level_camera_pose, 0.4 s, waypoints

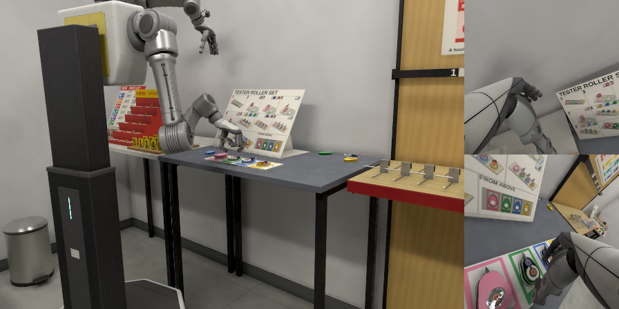R -7 295 1565, 0 100 0, 98 0 -18, 23, tips 15 23 122, 17 78 124, 6 47 80, -11 43 71. L -113 -152 1962, 0 100 0, -51 0 -86, 104, tips 9 10 133, 25 -112 135, 7 -113 135, -11 -113 131. Base. Camera 1196, -1 19 98, 100 3 0
R498574641500600500598500482023t500500500i500500500m500500500r500500500 L472462740500600500449500414104t500500500i500500500m500500500r500500500 B500500500

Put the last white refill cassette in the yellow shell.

R498574642500600500598500482023t500501500i500499500m500500499 L471462741500600500449500414104 B500492500
